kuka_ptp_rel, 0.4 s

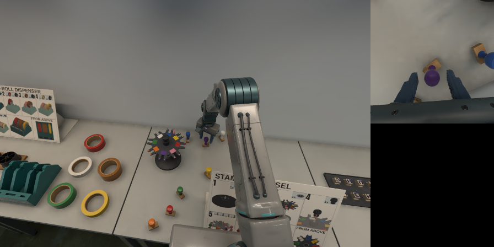R joints -13 56 -1 85 2 40 36, 635 120 61, 0 0 -100, 44 90 0, 50. Torso joints 579. Base. Camera 4 160 812, 70 8 -71, 12 -99 0

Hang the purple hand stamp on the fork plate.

PTP_REL {A1 0.08, A2 -0.09, A3 0.10, A4 0.10, A5 -0.15, A6 0.00, A7 -0.41}
GRIP(15.7)
